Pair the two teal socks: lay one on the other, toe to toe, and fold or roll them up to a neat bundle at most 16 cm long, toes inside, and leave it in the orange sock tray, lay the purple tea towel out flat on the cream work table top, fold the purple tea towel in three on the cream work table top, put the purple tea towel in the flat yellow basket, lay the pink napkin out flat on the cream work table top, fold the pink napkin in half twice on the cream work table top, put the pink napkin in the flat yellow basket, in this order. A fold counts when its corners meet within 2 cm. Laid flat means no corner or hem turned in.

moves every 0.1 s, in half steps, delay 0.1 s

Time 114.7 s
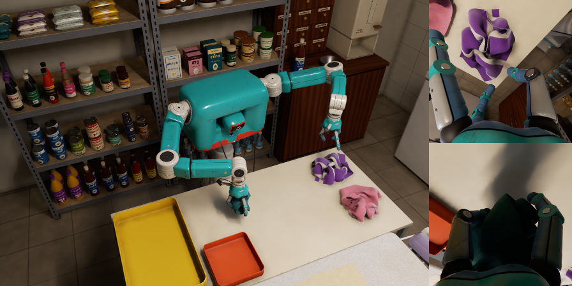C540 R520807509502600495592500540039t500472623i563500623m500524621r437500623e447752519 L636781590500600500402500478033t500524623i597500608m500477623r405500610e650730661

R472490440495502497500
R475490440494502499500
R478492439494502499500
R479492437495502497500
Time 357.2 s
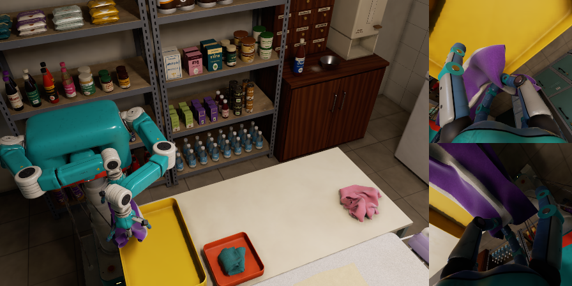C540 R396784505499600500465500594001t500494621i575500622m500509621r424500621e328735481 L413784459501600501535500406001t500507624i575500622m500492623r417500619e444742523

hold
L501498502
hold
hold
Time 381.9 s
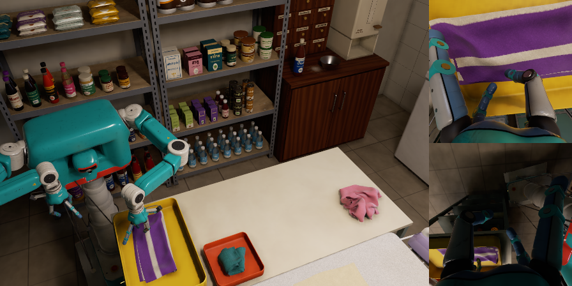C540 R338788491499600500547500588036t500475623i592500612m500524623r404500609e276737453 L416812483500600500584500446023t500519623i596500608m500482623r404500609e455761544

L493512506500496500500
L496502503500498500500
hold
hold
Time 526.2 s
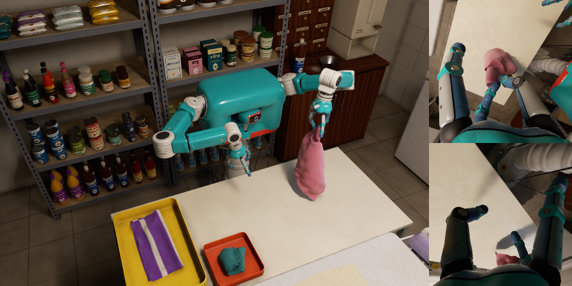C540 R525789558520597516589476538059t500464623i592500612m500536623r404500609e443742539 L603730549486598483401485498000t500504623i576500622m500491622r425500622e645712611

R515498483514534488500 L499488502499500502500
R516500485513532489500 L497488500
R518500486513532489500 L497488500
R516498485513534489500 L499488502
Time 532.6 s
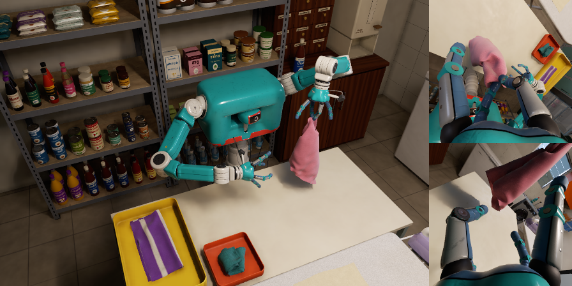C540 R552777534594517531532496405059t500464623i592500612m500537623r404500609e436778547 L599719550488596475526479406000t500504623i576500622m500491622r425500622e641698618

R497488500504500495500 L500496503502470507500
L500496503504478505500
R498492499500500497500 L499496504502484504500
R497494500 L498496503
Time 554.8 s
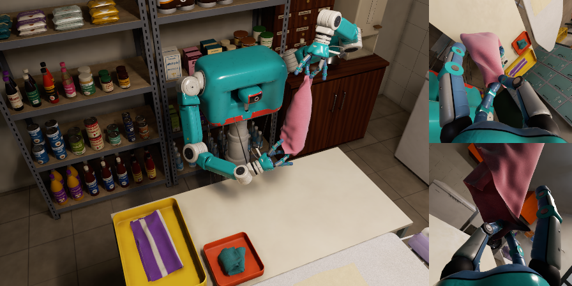C540 R573758540590463524525498403000t500501623i576500622m500510627r418500619e470785574 L593678563473590466546481413000t500504623i576500622m500491622r425500622e648670625

R473466491488500535500 L534522509501502510500
R474466493488500535500e434428432 L531526510501502510500
R478466494488500535500 L531528510498502511500
R481464493490500536500 L534528509498502511500
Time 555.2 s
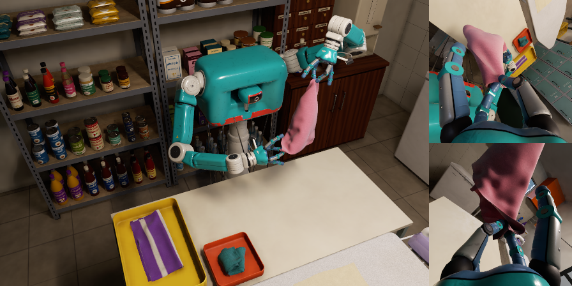C540 R567751538596494526526496403000t500501623i576500622m500510627r418500619e452768556 L601685565464587467546485412000t500504623i576500622m500491622r425500622e658679632

R484462495490500536500 L533528508501502510500
R486462496488500535500 L528530508501502510500
R489462498489500533500 L525530508498502511500
R493460500491500534500 L525530508498502511500
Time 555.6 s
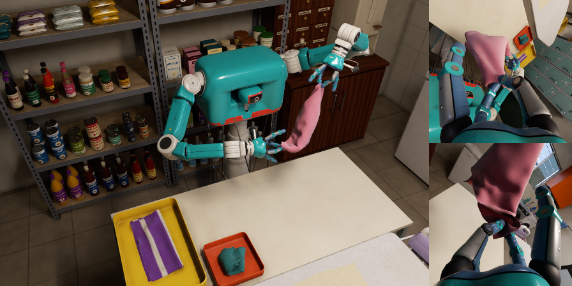C540 R564745537595518525526495404000t500501623i576500622m500510627r417500619e447752547 L607691566458585467545488412000t500504623i576500622m500491622r425500622e663684636

R496460502491500534500 L525532508500502512500
R498460503490500531500 L525534506498502515500
R501460503490500529500 L523534505497502517500
R501458503490500529500 L523536505495502516500
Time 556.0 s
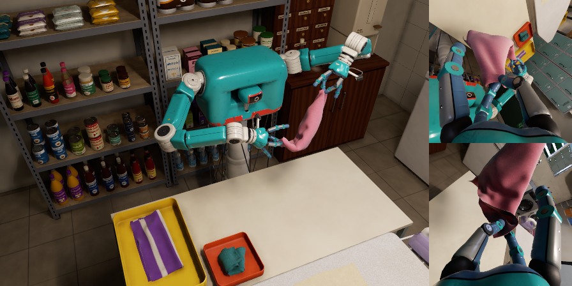C540 R563738537588543523527495404000t500501623i576500622m500510627r417500619e448733541 L612699567450580467545491411000t500504623i576500622m500491622r425500622e668690642

R499456502490500529500e524422487 L523538505495504516500
R500456500491500527500 L521542504497504517500
R500456500491498527500 L522542502497502517500
R502456504490498529500 L521542501495502516500
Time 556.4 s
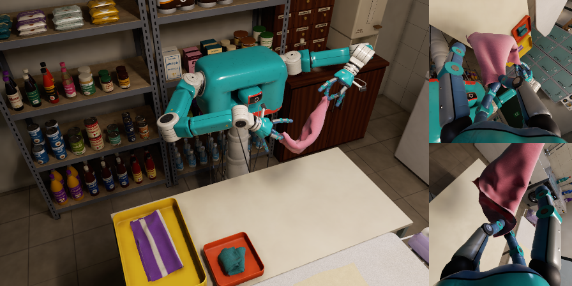C540 R563730536576562519528494404000t500501623i576500622m500510627r417500619e453717538 L617708567439572466544494410000t500504623i576500622m500491622r425500622e671698649

R502454504490500529500 L520546503495504516500
R503452502491500527500 L517548503497504517500
R503452502491500527500 L518550501497502517500e508526521
R504452505490500529500 L516550500495502516500
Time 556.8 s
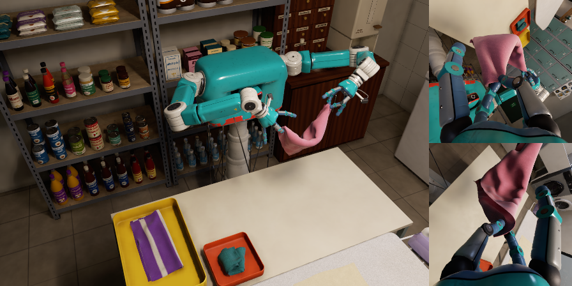C540 R563721536560579514531493405000t500501623i576500622m500510627r417500619e465700538 L622720567429561465542498409000t500504623i576500622m500491622r425500622e674706655

R504452505490500529500 L515550502495504516500
R504454505492498528500 L515552502497504517500
R503452502491498527500 L514550499497502517500
R503452502491500527500 L511550497495502516500
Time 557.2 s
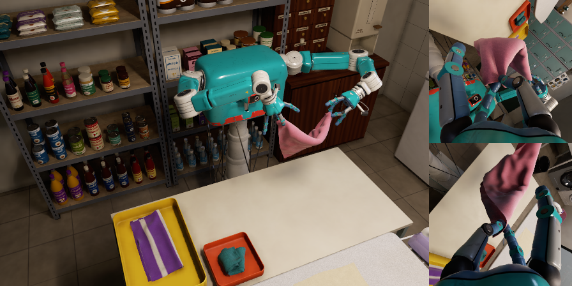C540 R564712537544590509533494406000t500501623i576500622m500510627r417500619e473691540 L625730567422552465540500409000t500504623i576500622m500491622r425500622e675712657

R505456503491500523500 L507544500496502514500
R504466505492500516500 L506532501498502511500
R501478503497500510500 L503518499
L500506500499500502500
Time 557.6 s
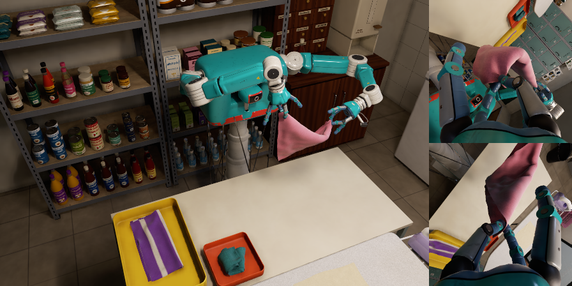C540 R564704537527596503534494406000t500501623i576500622m500510627r417500619e484681546 L627740567416542465539502408000t500504623i576500622m500491622r425500622e675720657

hold
hold
L499496502
hold
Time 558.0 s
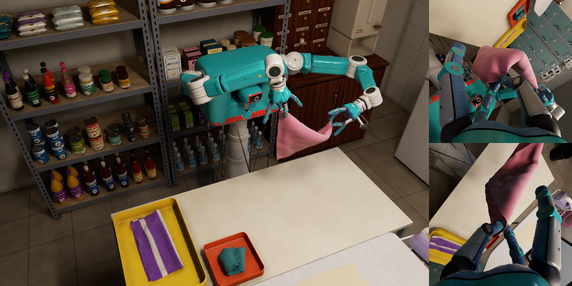C540 R564703537526596503534494406000t500501623i576500622m500510627r417500619e485681546 L627741566416542465539502408000t500504623i576500622m500491622r425500622e675721657

R499496502
hold
hold
hold
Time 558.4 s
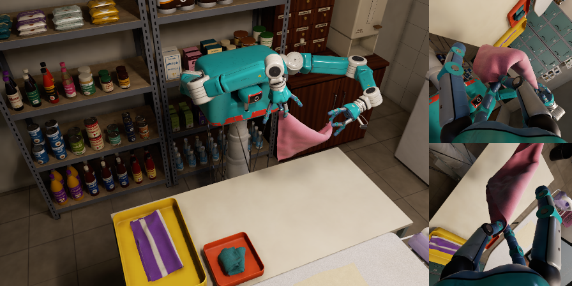C540 R564703537526596503534494406000t500501623i576500622m500510627r417500619e485681546 L627741566416542465539502408000t500504623i576500622m500491622r425500622e675721657

hold
hold
hold
hold
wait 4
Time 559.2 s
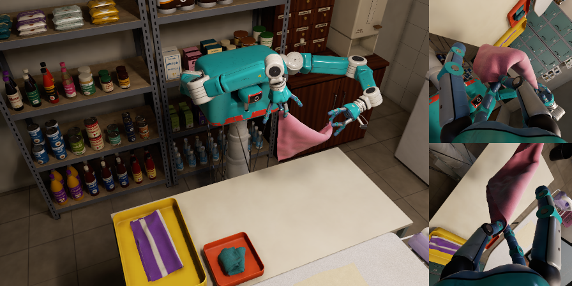C540 R564703537526596503534494406000t500501623i576500622m500510627r417500619e485681546 L627741566416542465539502408000t500504623i576500622m500491622r425500622e675721657

hold
hold
hold
hold
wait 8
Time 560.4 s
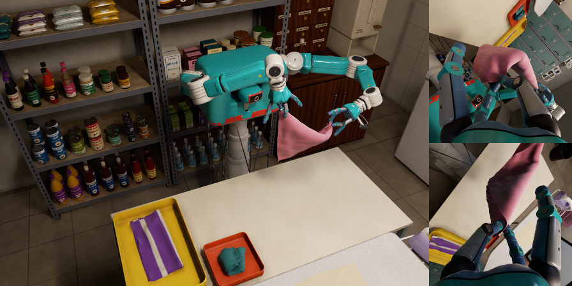C540 R564703537526596503534494406000t500501623i576500622m500510627r417500619e485681546 L627741566416542465539502408000t500504623i576500622m500491622r425500622e675721657

hold
hold
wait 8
L488510497499500502500
L477526491497500505500
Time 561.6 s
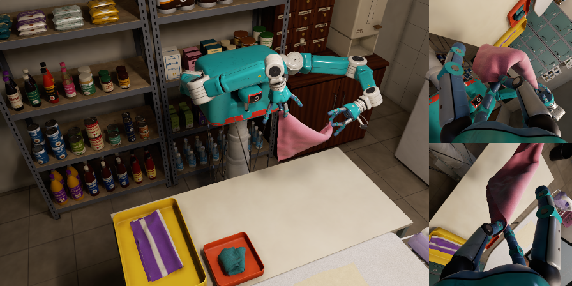C540 R564703537526596503534494406000t500501623i576500622m500510627r417500619e485681546 L626742566416542465539502408000t500504623i576500622m500491622r425500622e675721657

L467542485497500510500
L460550481497500510500
L456554480497500510500
L454554479495500511500
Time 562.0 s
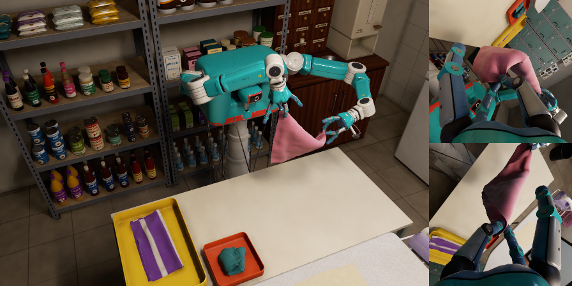C540 R564703537526596503534494406000t500501623i576500622m500510627r417500619e485681546 L618753562413535464539502408000t500504623i576500622m500491622r425500622e673731653

L456554480494500510500
L459552482495500509500
L466540486498500508500
L475528492499500506500
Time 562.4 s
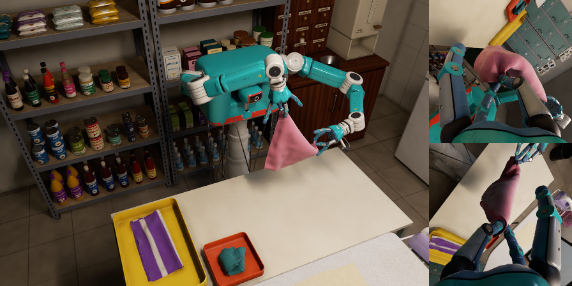C540 R564703537526596503534494406000t500501623i576500622m500510627r417500619e485681546 L609764558411527464538502408000t500504623i576500622m500491622r425500622e670742648

L488514497
hold
hold
hold
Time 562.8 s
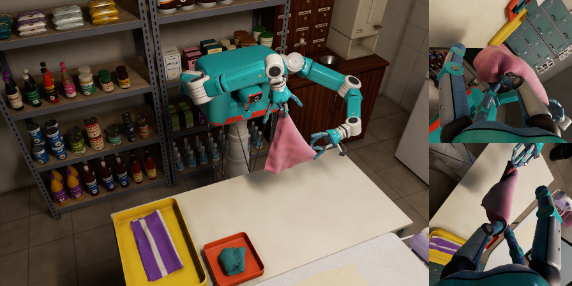C540 R564703537526596503534494406000t500501623i576500622m500510627r417500619e485681546 L608766557411526464538502408000t500504623i576500622m500491622r425500622e669744647

hold
hold
hold
L501496503497498501500
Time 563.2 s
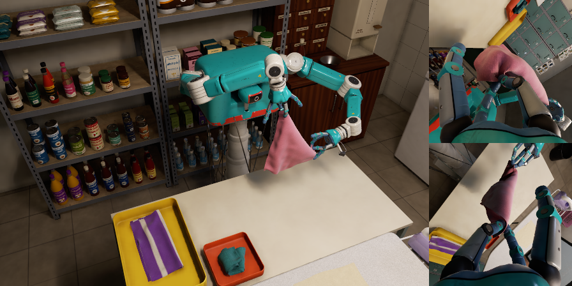C540 R564703537526596503534494406000t500501623i576500622m500510627r417500619e485681546 L608766557411526464538502408000t500504623i576500622m500491622r425500622e669744647

R499496502500502500500 L502498504t500499498i503500499m500505497r496500498
R501496503500504500500 L504500505496498502500t500516501i511500494m500489500r487500493
L506502506495498501500t500525501i515500491m500475501r483500490
R501496503500504500500 L508504507495498501500t500526501m500473502r485500491
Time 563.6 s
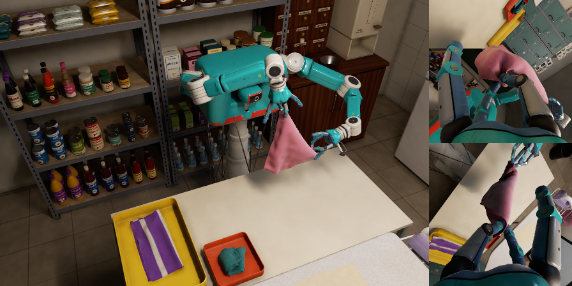C540 R564703537526596503532494406000t500501623i576500622m500510627r417500619e485681546 L609767558411524461540500408021t500517624i585500617m500482622r414500616e669745649

L508502507496498502500t500519500i510500493r490500492
R501496503500504500500 L508502507496496502500i507500494
R502496501500506500500 L509502508495496501500t500505499i505500496r497500497
R502496501503514499500 L508502510495496501500
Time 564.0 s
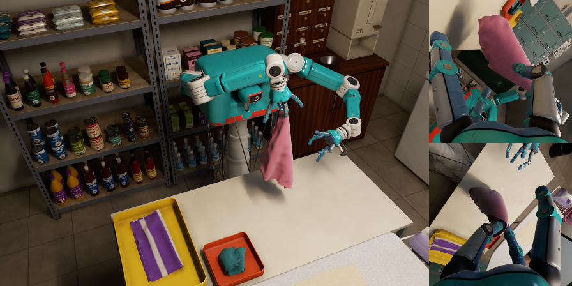C540 R565703537527596502530494405000t500501623i576500622m500510627r417500619e485681546 L610768558412522459542498409057t500536624i594500610m500464624r407500611e669746651

R502496501504524498500 L508502510495494501500r497500497
R502496501504532498500 L508502510496490500500r497500497
R502496501505534499500 L510502511496490500500e506498525
R504496500505536499500 L509502512496490500500
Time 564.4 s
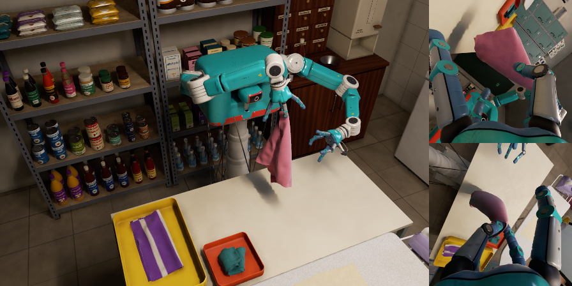C540 R565703536528596500511497401000t500501623i576500622m500510627r417500619e484680546 L613769560414520453547495412059t500537623i596500608m500463624r407500612e669748655

R507496500507536497500e499490506 L508502514496490500500
R506494501505536496500 L511500513495490501500
R506494501505536496500 L511500513495490501500
R509496501505536499500 L510500515496490500500
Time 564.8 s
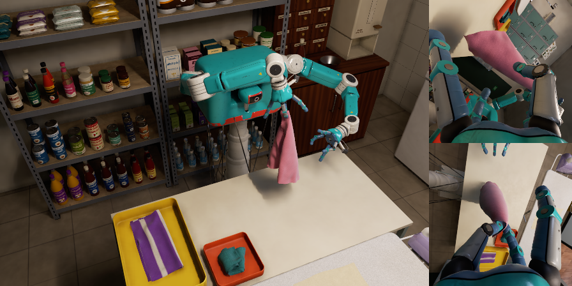C540 R567703536530595496481502402000t500501623i576500622m500510627r417500619e484678547 L615771563418517445554492416059t500537623i596500608m500463624r407500612e670749662

R510498499505536499500 L512502514496490500500
R513498498507536497500 L514502516496490500500
R511498497505536496500 L513500517495490501500
R511496497504536498500 L513500517495490501500
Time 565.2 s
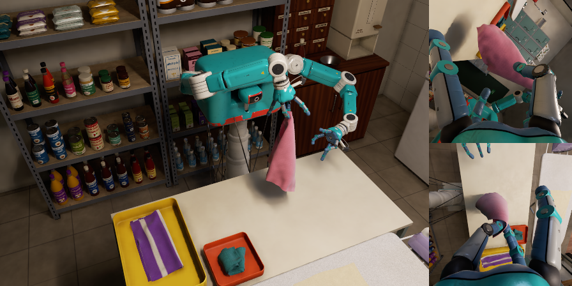C540 R570704534530595492455507411000t500501623i576500622m500510627r417500619e487677548 L618772566423515439560489421059t500537623i596500608m500463624r407500612e670749669

R513496498505536499500 L513500517497490501500
R515496498507536497500 L513500517497490501500
R514496497505536496500 L512500519496492500500
R514496497505536496500 L514500520496490500500
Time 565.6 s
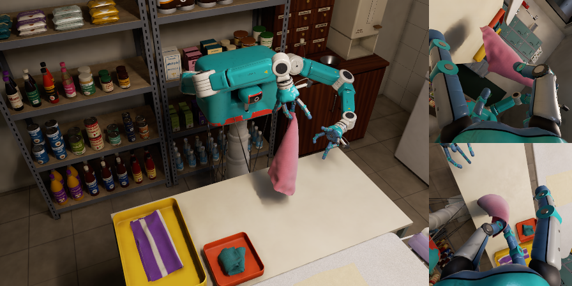C540 R572704534529595489435511425000t500501623i576500622m500510627r417500619e489676550 L621772569427514433565487425059t500537623i596500608m500463624r407500612e669750674

R515496498505536499500 L514500523495490501500
R517496499505536499500e521488515 L514500523495490501500
R516494496507536497500 L515502521496490500500
R515494495505534496500 L513500522496492500500
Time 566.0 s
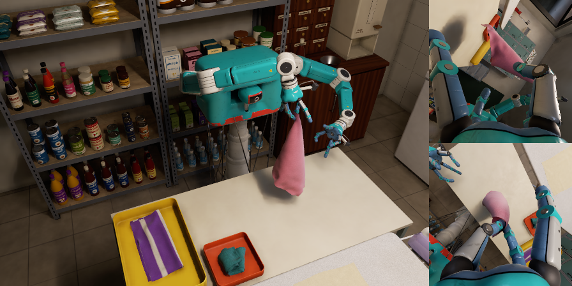C540 R576703532527595485416516449000t500501623i576500622m500510627r417500619e494674553 L625773573433511427571485432059t500537623i596500608m500463624r407500612e667751683

R515496495504532498500 L511500521496492500500
R514496499503524499500 L510500515497492501500
R509496501503516499500 L507500511497496501500
R504498500501508498500
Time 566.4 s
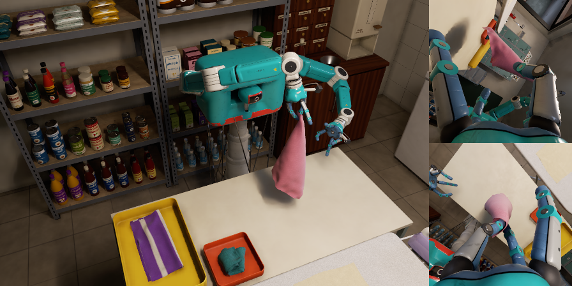C540 R579703531525595483408517465000t500501623i576500622m500510627r417500619e498674555 L627774576436509424575483436059t500537623i596500608m500463624r407500612e666752687

hold
R499496502 L499496502
hold
hold
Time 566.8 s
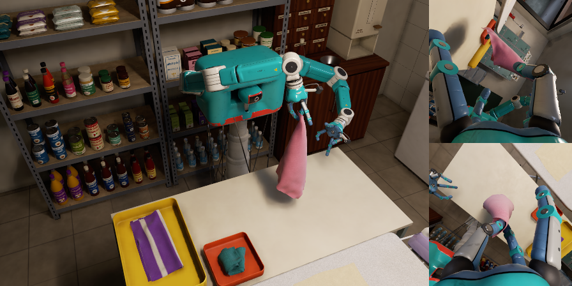C540 R579703531525595483407518467000t500501623i576500622m500510627r417500619e499674555 L627774577436509424575483436059t500537623i596500608m500463624r407500612e665753688

hold
hold
hold
hold
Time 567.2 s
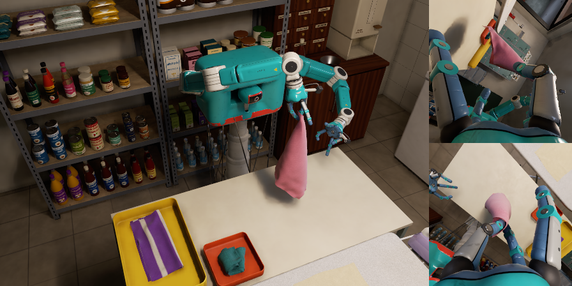C540 R579703531525595483408518467000t500501623i576500622m500510627r417500619e498674555 L627774577436509424575483436059t500537623i596500608m500463624r407500612e665753688

hold
hold
hold
hold
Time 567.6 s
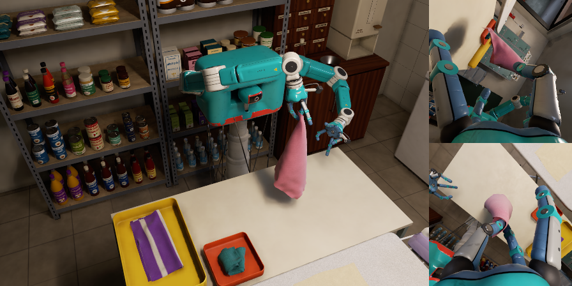C540 R579703531525595483408518467000t500501623i576500622m500510627r417500619e498674555 L627774577436509424575483436059t500537623i596500608m500463624r407500612e665753688

hold
hold
hold
hold
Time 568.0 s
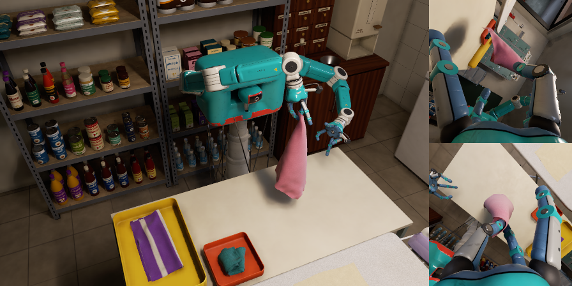C540 R579703531525595483408518467000t500501623i576500622m500510627r417500619e498674555 L627774577436509424575483436059t500537623i596500608m500463624r407500612e665753688

hold
hold
hold
hold
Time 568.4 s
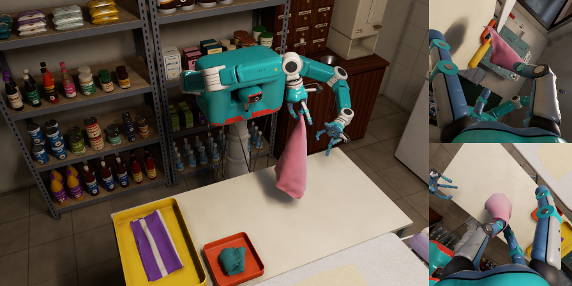C540 R579703531525595483408518467000t500501623i576500622m500510627r417500619e498674555 L627774577436509424575483436059t500537623i596500608m500463624r407500612e665753688

hold
hold
hold
hold
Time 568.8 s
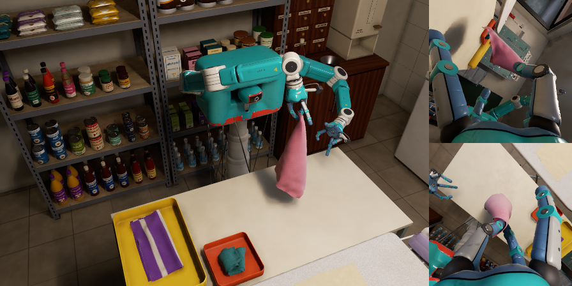C540 R579703531525595483408518467000t500501623i576500622m500510627r417500619e498674555 L627774577436509424575483436059t500537623i596500608m500463624r407500612e665753688

hold
hold
hold
hold
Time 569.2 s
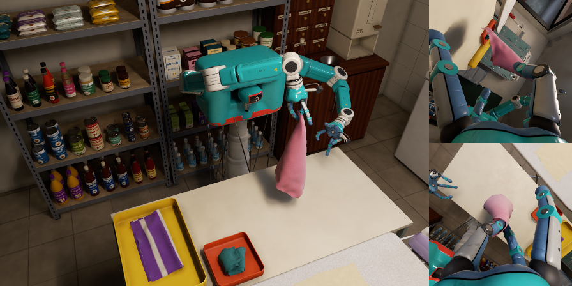C540 R579703531525595483408518467000t500501623i576500622m500510627r417500619e498674555 L627774577436509424575483436059t500537623i596500608m500463624r407500612e665753688

hold
hold
hold
hold
hold
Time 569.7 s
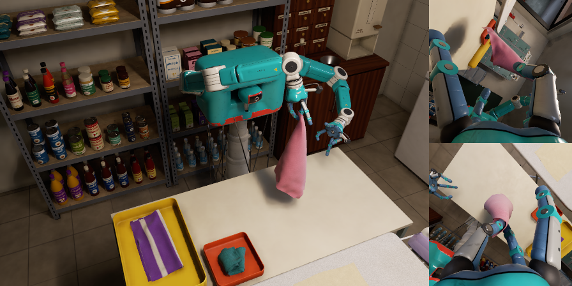C540 R579703531525595483408518467000t500501623i576500622m500510627r417500619e498674555 L627774577436509424575483436059t500537623i596500608m500463624r407500612e665753688

hold
hold
hold
hold
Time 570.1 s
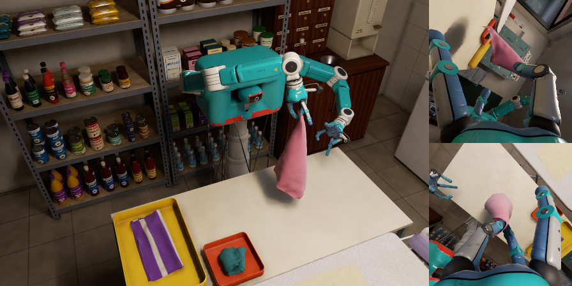C540 R579703531525595483408518467000t500501623i576500622m500510627r417500619e498674555 L627774577436509424575483436059t500537623i596500608m500463624r407500612e665753688

hold
hold
hold
hold
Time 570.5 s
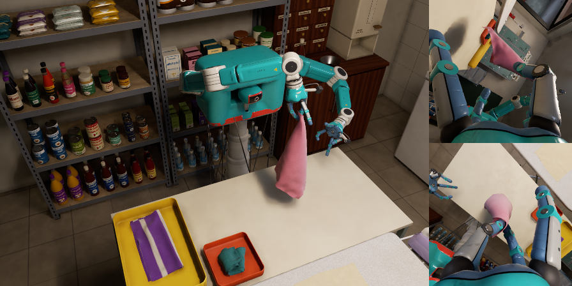C540 R579703531525595483408518467000t500501623i576500622m500510627r417500619e498674555 L627774577436509424575483436059t500537623i596500608m500463624r407500612e665753688

hold
hold
hold
hold
Le503494499
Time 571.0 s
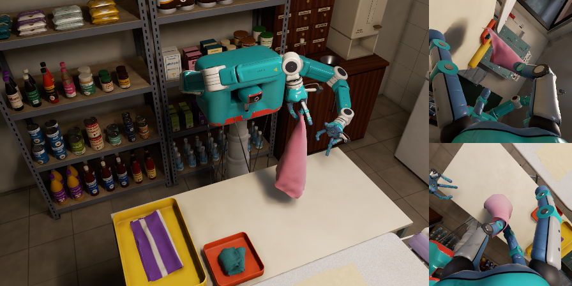C540 R579703531525595483408518467000t500501623i576500622m500510627r417500619e498674555 L627774577436509424575483436059t500537623i596500608m500463624r407500612e665753688

Le510482495
Le515472490
Le516468489
R499496502 Le516468489
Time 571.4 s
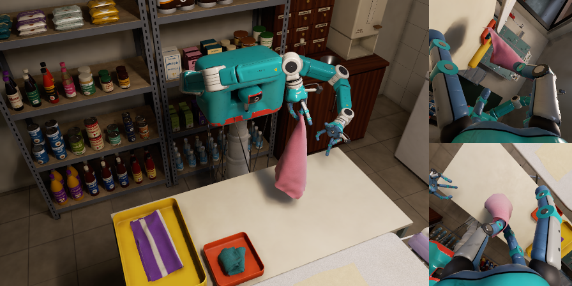C540 R579703531525595483407518467000t500501623i576500622m500510627r417500619e498674555 L627774577436509424575483436059t500537623i596500608m500463624r407500612e667749687

R499496502 L499496502499500502500t500496500m500505499e512472488
R500486504 L496496500499500506500t500488500m500513499
R500476507 L491496499498500511500m500512500
R500464512 L484496500497502517500t500497500m500502500
